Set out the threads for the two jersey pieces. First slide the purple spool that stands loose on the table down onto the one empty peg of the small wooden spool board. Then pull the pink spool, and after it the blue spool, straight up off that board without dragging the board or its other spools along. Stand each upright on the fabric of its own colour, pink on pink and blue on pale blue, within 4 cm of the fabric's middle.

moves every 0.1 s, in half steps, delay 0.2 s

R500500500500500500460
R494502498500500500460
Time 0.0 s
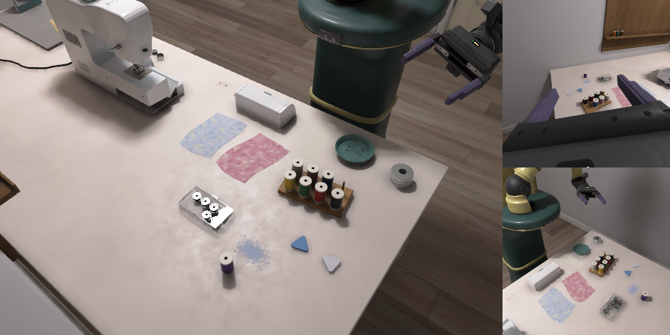C549 R579619409416517449446478581110e616532449

R485506491500500500460
R465514480500500498472
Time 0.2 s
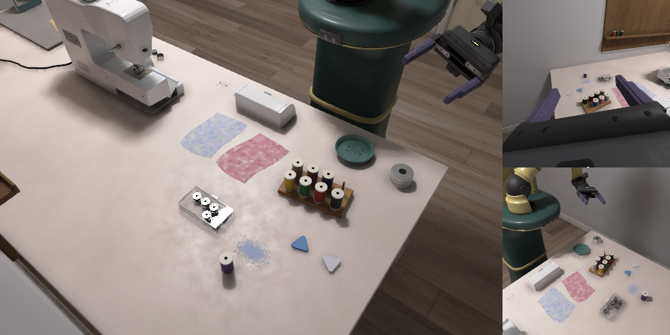C549 R579619409416517449446478581082e616532449

R446524469500500496500
R428534458500500494500
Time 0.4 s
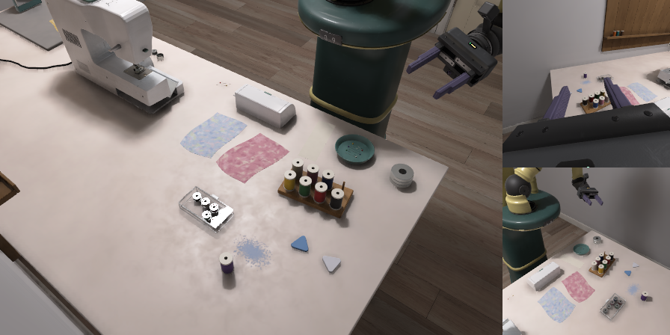C549 R575621407416517449446478581054e615533447

R421540449503502490500
R417544447503502486500
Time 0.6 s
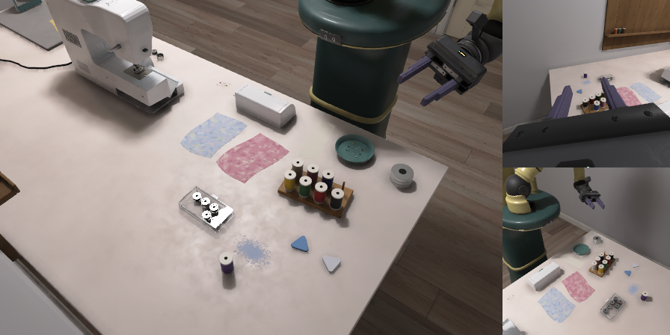C549 R568624403416519449446479581054e612535442

R415544447501500484500
R415542449501500484500
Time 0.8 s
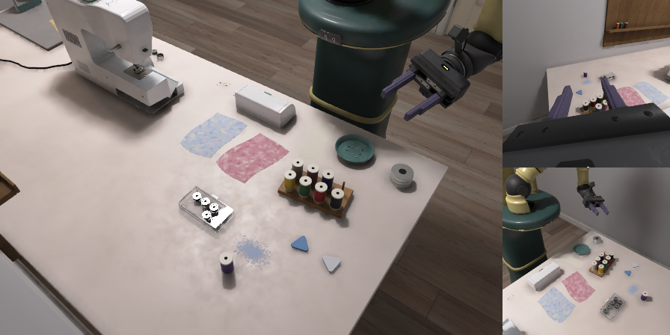C549 R559629397416523450446480582054e607537436

R417540451503502484500
R415542451503502484500
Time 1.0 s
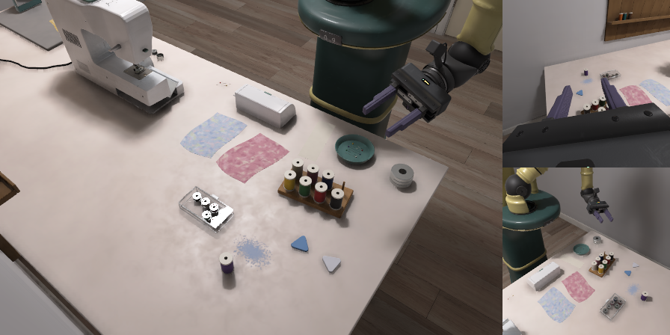C549 R550634391418528451445483582054e602539431

R413542451501500484500
R413544451501500484500
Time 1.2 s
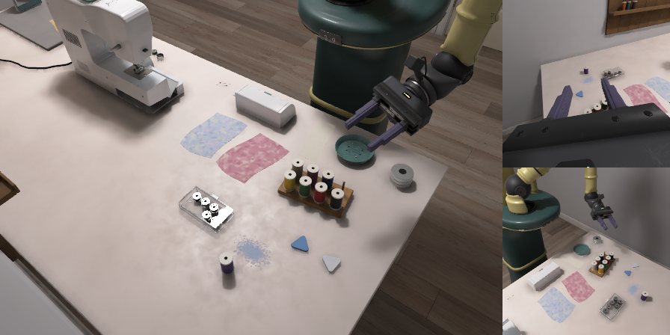C549 R541638386419533452445486582054e595541426

R413542449503500484500
R415542447503500484500
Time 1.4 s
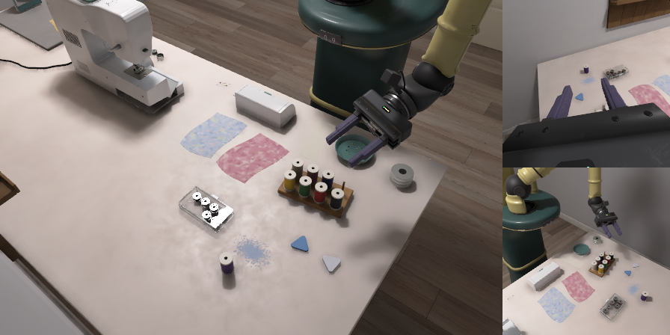C549 R531643380421538452445488583054e587543421

R417542447501502484500
R417542449501502484500
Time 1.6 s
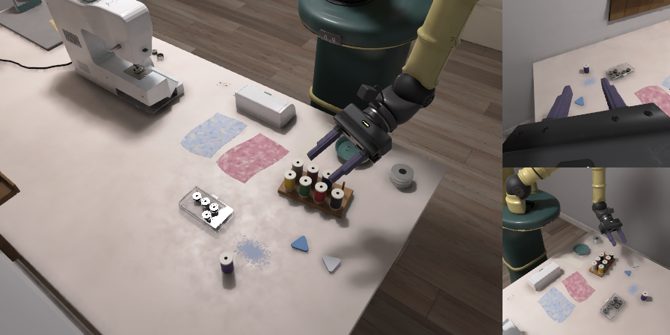C549 R522648374423543453444490583054e579546417

R415542451501500484500
R415542451503500484500
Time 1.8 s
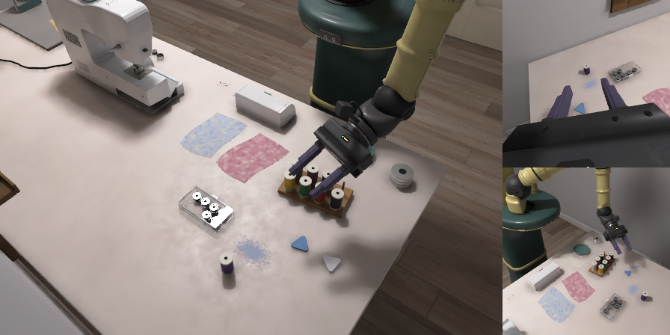C549 R513653369425547454445493583054e571549414

R419544449503500484500
R423544451501500486500
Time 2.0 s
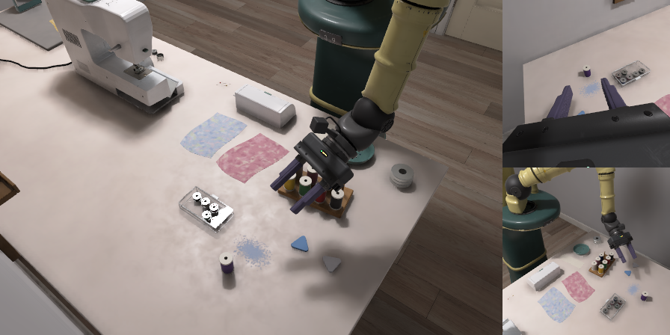C549 R504658364428552455445496583054e563552412

R427544456501502488500
R432542458501500490500
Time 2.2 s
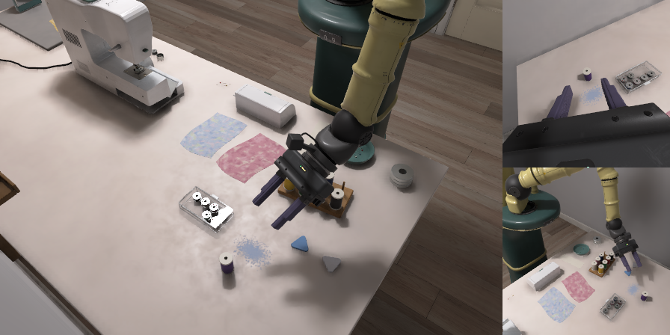C549 R495663358430556456445498583054e555557410

R440542460500500492500
R452534469
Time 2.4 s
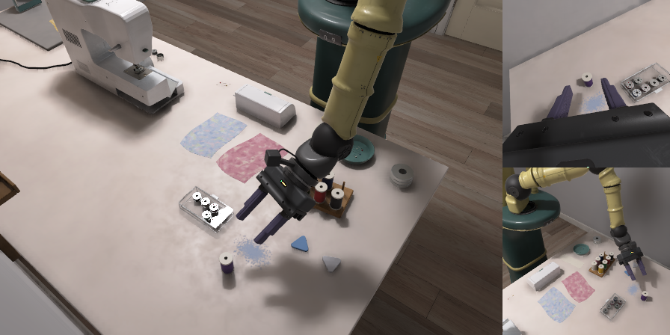C549 R488667354432559456445499584054e549562408

R467524480
R485510489
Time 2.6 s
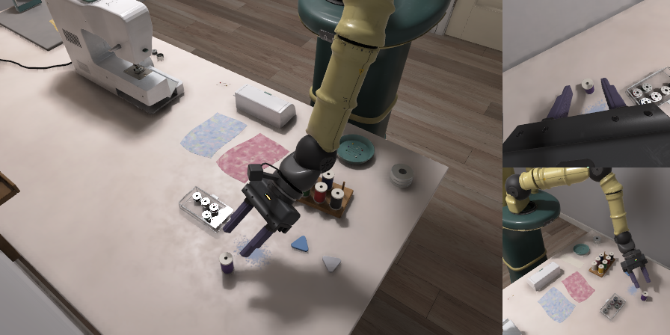C549 R482671350433560457446500584054e545567407

hold
R500500498
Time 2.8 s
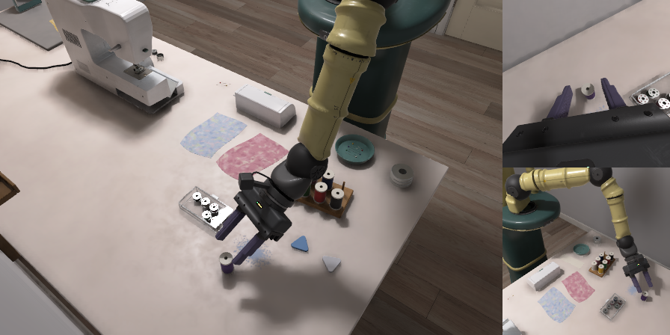C549 R480673349433560457446500584054e544569407

hold
hold
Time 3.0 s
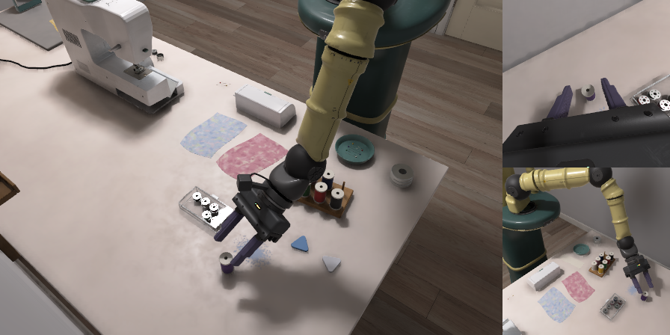C549 R480673349433560456446500584054e544569407

R500504500
R498512498
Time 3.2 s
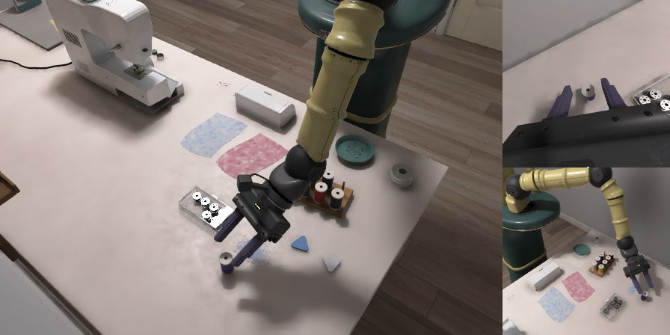C549 R480673349433560456445500584054e544570407

R496522498
R496528498
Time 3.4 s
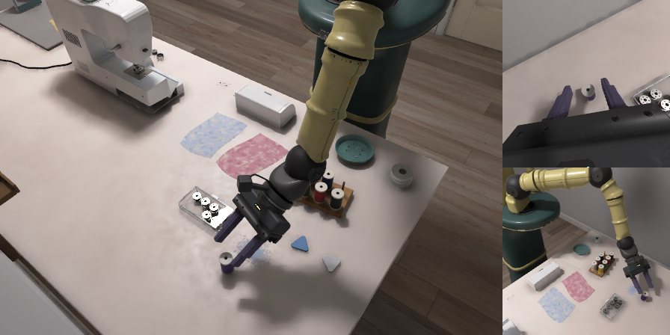C549 R480674348433560456445500584054e544571407

R498528498
R500522498
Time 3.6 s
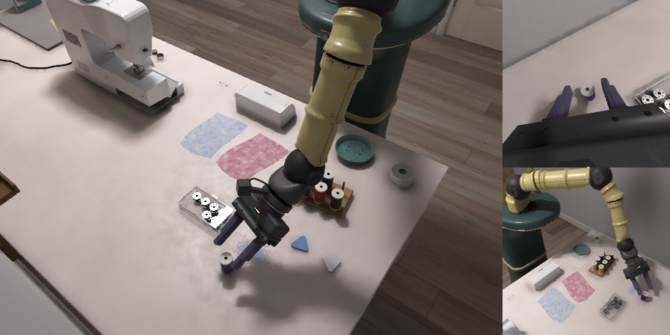C549 R479677348433560456446500584054e543574406

R502514500
hold
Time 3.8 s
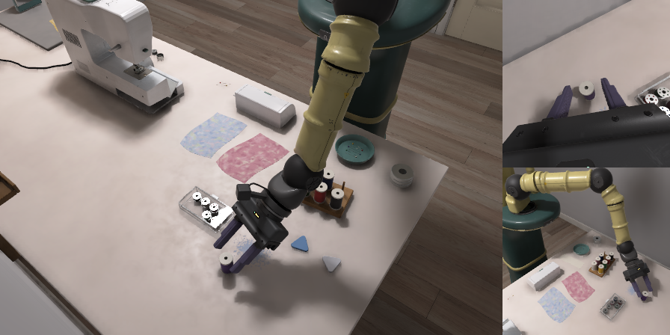C549 R479680348433560456446500584054e543576406

hold
R500500500500500498468
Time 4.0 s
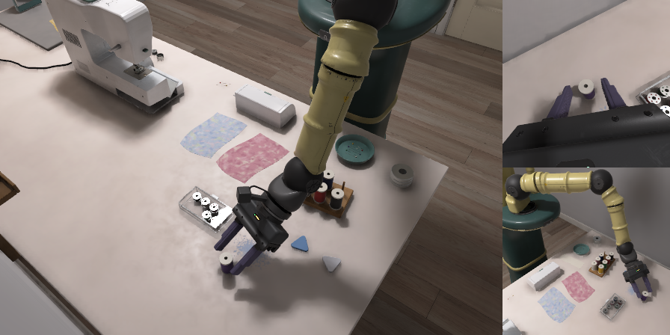C549 R479681348433560456446500584054e543577406

hold
hold
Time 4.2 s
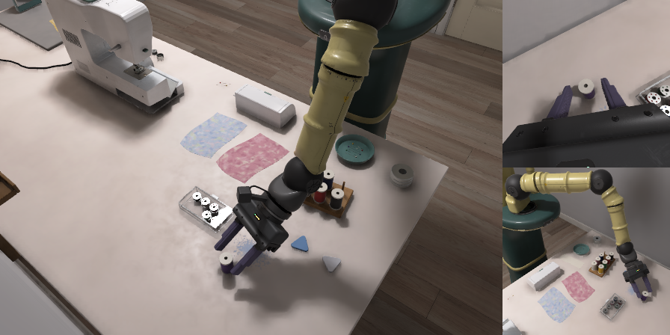C549 R479681348433561456446500584048e543577406

hold
hold
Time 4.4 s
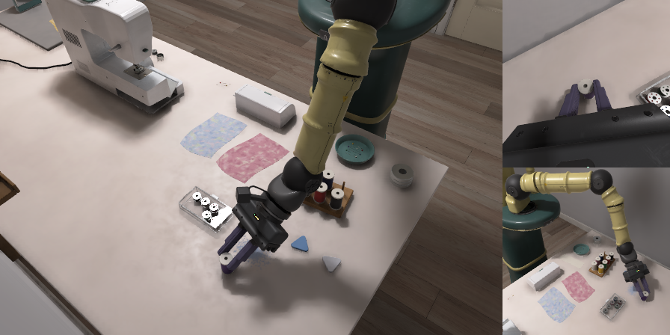C549 R479681348434561456446501584026e542577406

hold
R500498500
R500488500e500488500
R500470500e500472500
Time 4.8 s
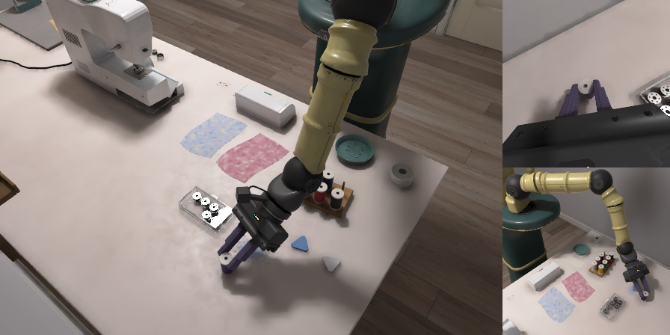C549 R479681348434561456446501584026e542576406

R500454502e500458500
R502450502e500450502
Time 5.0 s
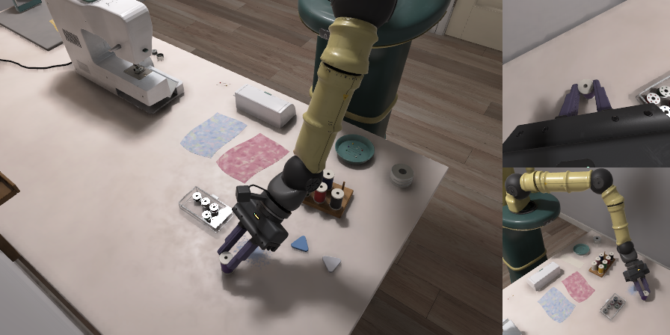C549 R479678348434561456446501584026e543573406

R500452500e502454500
R500460500e502460500
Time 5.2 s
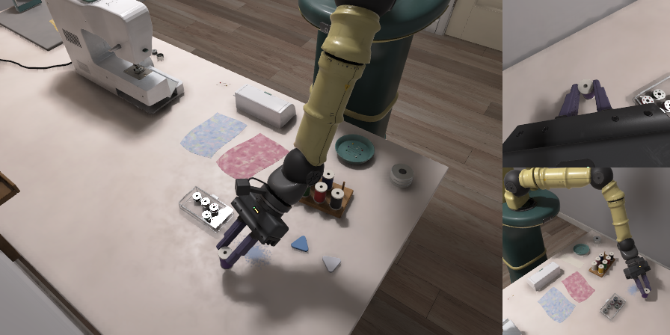C549 R479672348434561456445501584026e543568406

R500470500e500470498
R500484500e498484498
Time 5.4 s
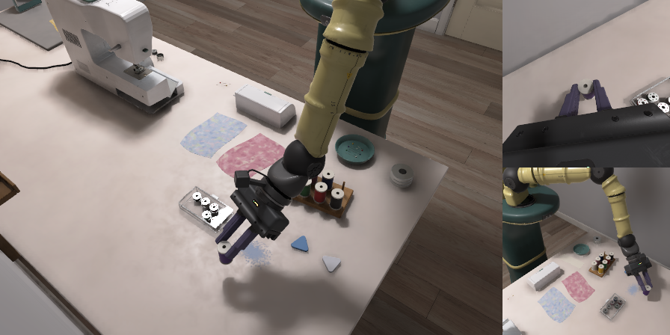C549 R479668348434561456445501584026e543564406

hold
hold
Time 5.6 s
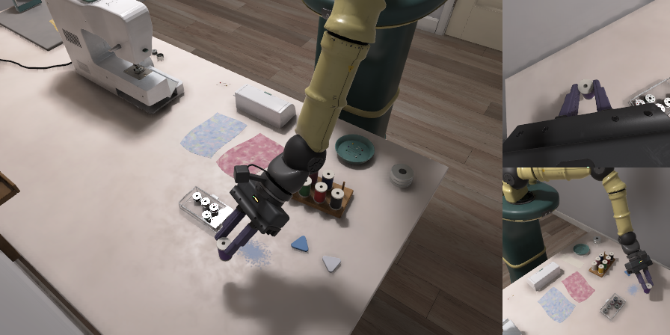C549 R479666348434561456446501584026e543561406

hold
hold
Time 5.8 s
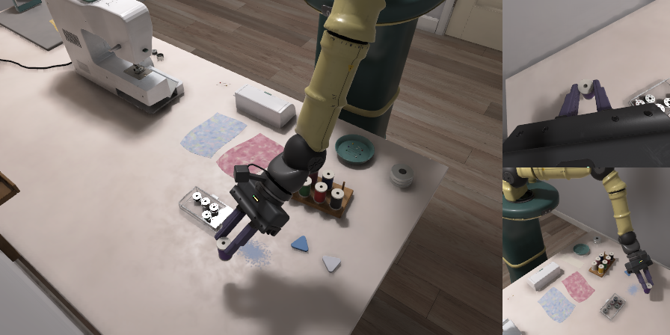C549 R479666348434561456446501584026e543562406

R502488502
R510478507
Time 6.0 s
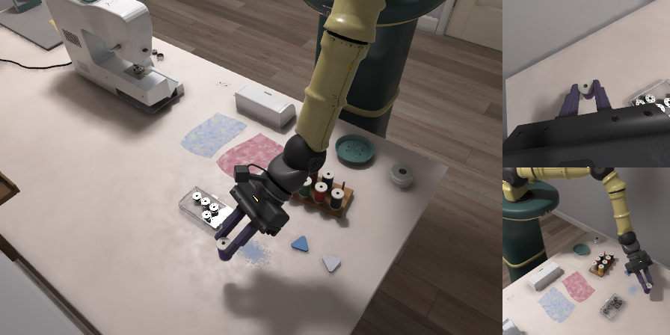C549 R479666348434561456446501584026e543562406

R529470520500504500500
R550472535500508500500
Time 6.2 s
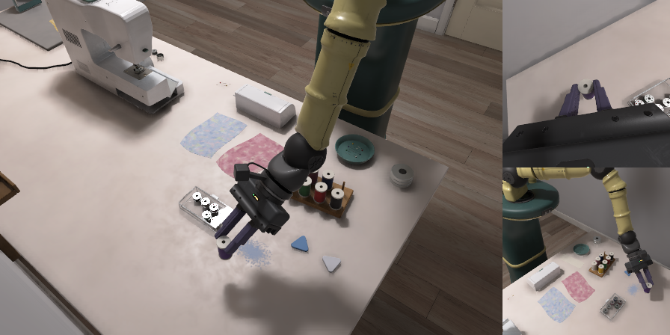C549 R480664349434561456446501584026e543559406

R569480550500512502500
R583490559500514502500
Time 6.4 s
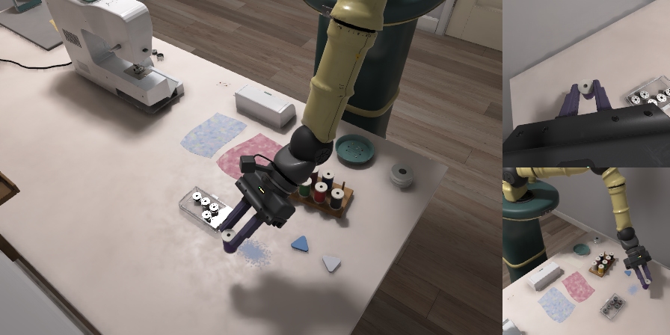C549 R485661352433561458448501585026e547555407

R586496561500514500500
R587498557500514500500
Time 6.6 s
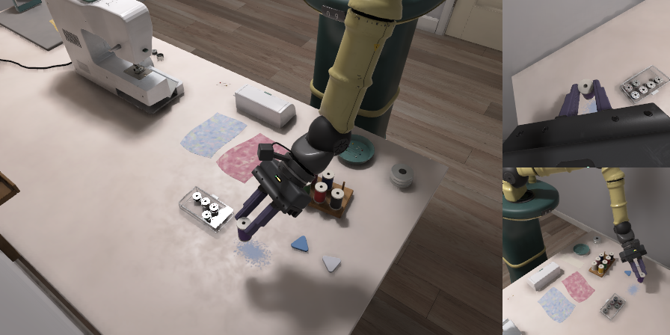C549 R494660358430560461452501588026e553551407

R587500557502514500500
R585500559502514500500
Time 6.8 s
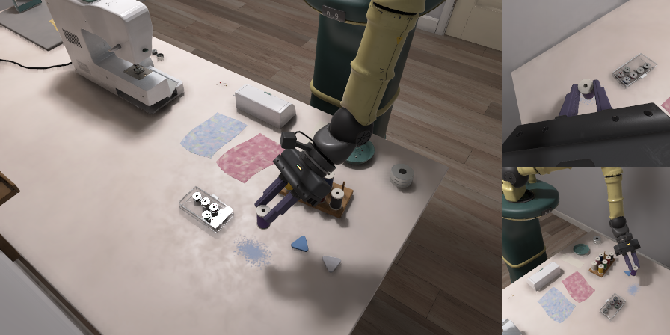C549 R503659365429560464456501590026e560549407

R585500559500514500500
R583500559500514500500
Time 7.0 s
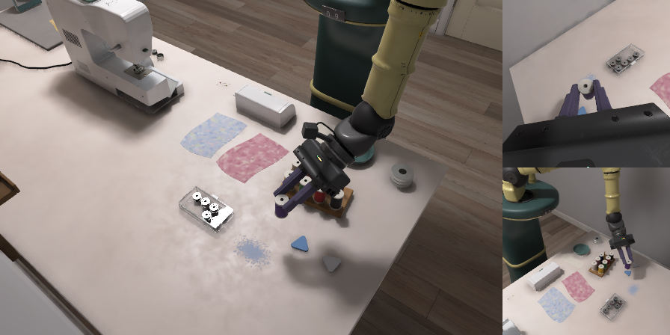C549 R513659371427560468460501592026e566547408

R584498561500516500500
R586498561500516500500
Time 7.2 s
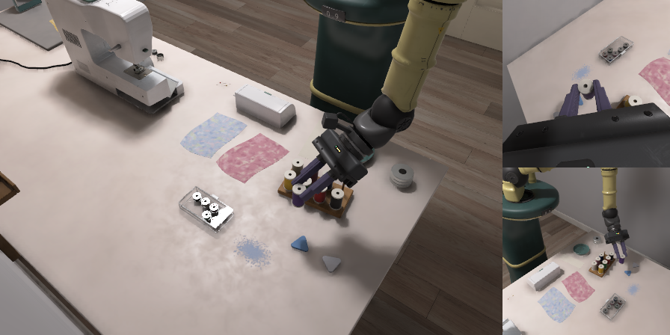C549 R522659377426560472465501594026e573546409

R586500561502512500500
R579504557502510500500
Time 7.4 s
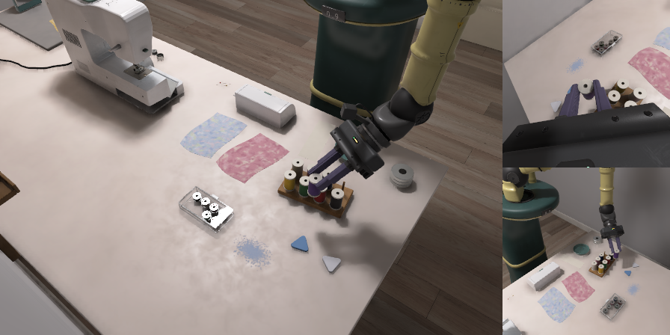C549 R531659384424560476470501596026e579545411

R560514542
R540524528500504500500
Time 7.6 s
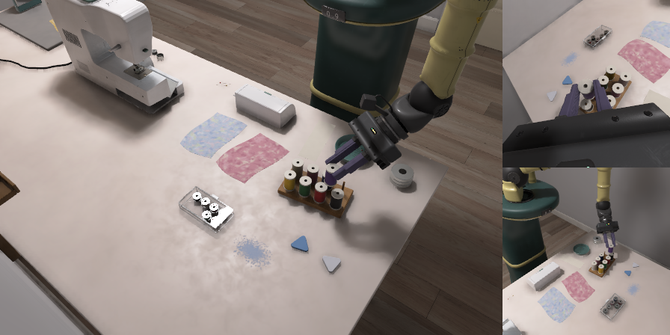C549 R540659390423561479474501596026e585545412

R521528515
R510524505
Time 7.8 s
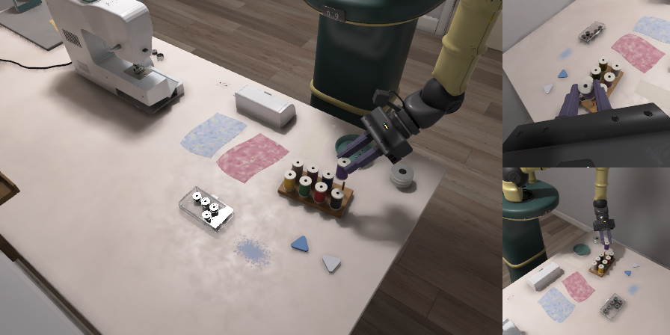C549 R544662394423560480475501597026e588547413

R502516500
hold
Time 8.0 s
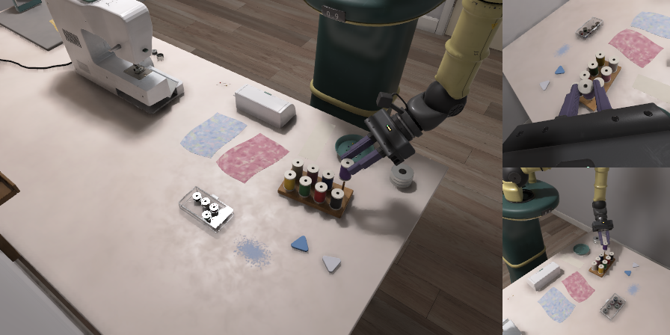C549 R545665394423560480476501597026e589550412

hold
hold
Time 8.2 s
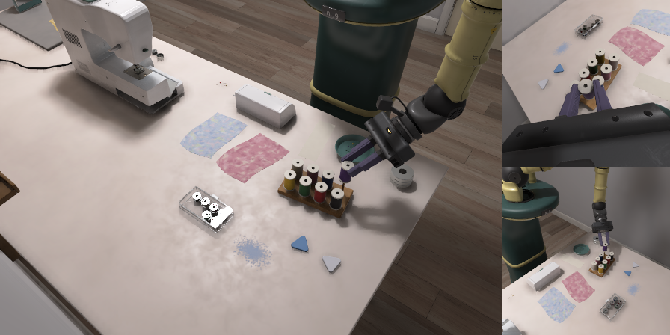C549 R545665394423561480475501597026e590550412

R500502498
R500506496
R500508498
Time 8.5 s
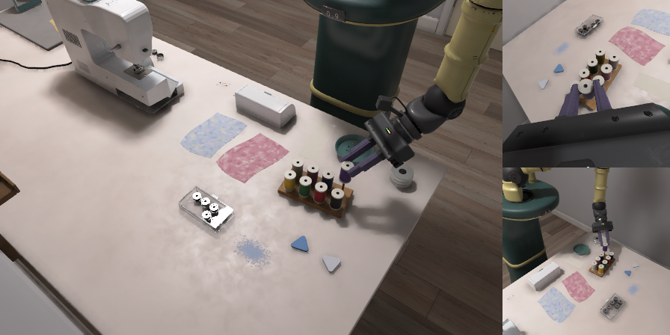C549 R545666394423561480475501597026e589551412

R500508500
R500508500
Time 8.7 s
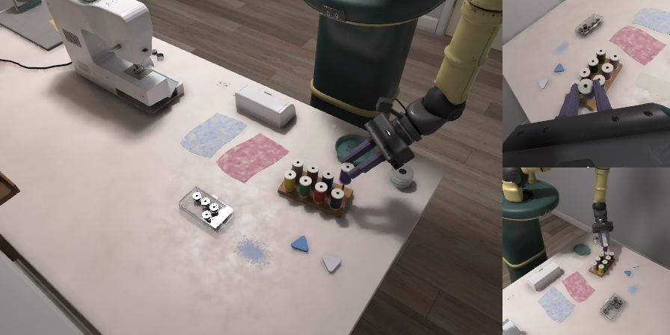C549 R545667394423561480476501597026e589552412

R500506498
R500504498
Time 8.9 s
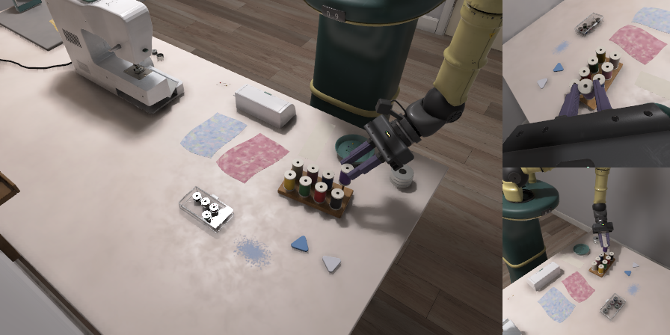C549 R545668394423561480475501597026e590552412

hold
hold
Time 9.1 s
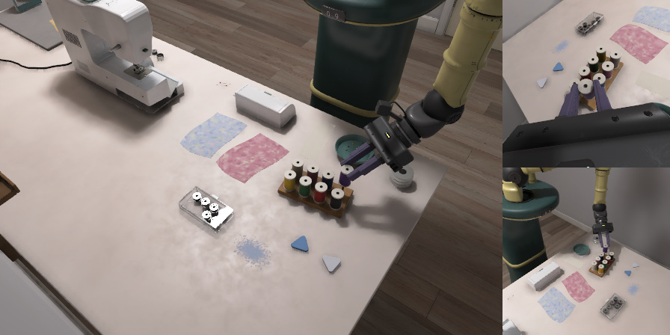C549 R545668393423561480475501597026e590553411

hold
R500504502
R500516502e496518498
